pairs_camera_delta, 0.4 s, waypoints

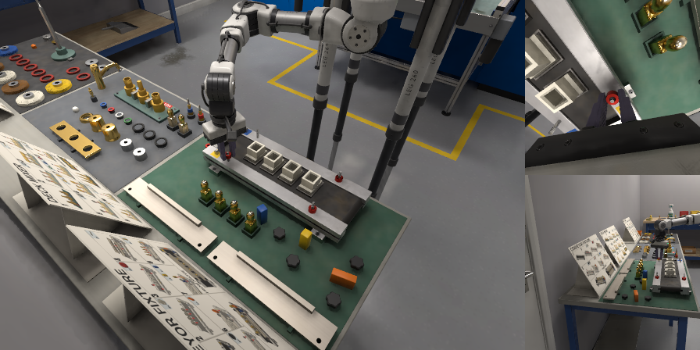R -104 -63 919, 0 69 73, -84 39 -37, 21. Base. Camera 715, 0 -69 -73

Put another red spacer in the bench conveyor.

position x=+0 y=+11 z=+11 rotation rx=+0.0 ry=-0.1 rz=+0.0 grip=-21 | base forward=+0 left=+0 turn_left=+0.0
